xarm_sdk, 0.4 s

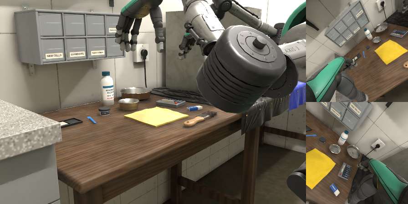R 596 -25 203, 0 0 -100, 100 0 0, 96, tips 15 -12 123, 21 106 124, 4 106 125, -13 107 122, -28 104 102. L 468 366 262, 0 0 -100, -100 5 0, 90, tips 15 6 124, 21 -99 125, 4 -100 125, -12 -100 122, -28 -100 105. Camera -38 882 295, 66 -71 -23, -73 -68 -1
right.set_servo_cartesian([595.8, -24.9, 203.4, -179.9, 0.0, 90.0])
right.set_gripper_position(850)
right.move_thumb(14.9, -12.0, 123.1)
right.move_index(21.1, 105.6, 124.3)
right.move_middle(3.9, 106.3, 125.3)
right.move_ring(-12.6, 106.7, 121.6)
right.move_little(-28.1, 104.3, 102.2)
left.set_servo_cartesian([468.4, 366.1, 262.1, 180.0, -0.1, -92.8])
left.set_gripper_position(796)
left.move_thumb(15.3, 5.8, 124.2)
left.move_index(21.0, -98.6, 125.5)
left.move_middle(4.1, -99.6, 125.3)
left.move_ring(-12.4, -100.0, 121.6)
left.move_little(-28.0, -99.5, 104.6)

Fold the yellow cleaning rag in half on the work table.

right.set_servo_cartesian([596.1, -24.6, 203.3, -179.9, 0.0, 90.0])
left.set_servo_cartesian([485.3, 334.4, 205.6, 179.7, 0.2, -108.5])
left.set_gripper_position(474)
left.move_thumb(15.3, -14.0, 124.5)
left.move_index(21.0, -81.0, 125.7)
left.move_middle(4.1, -79.8, 125.3)
left.move_ring(-12.4, -80.0, 121.6)
left.move_little(-27.1, -84.9, 109.2)
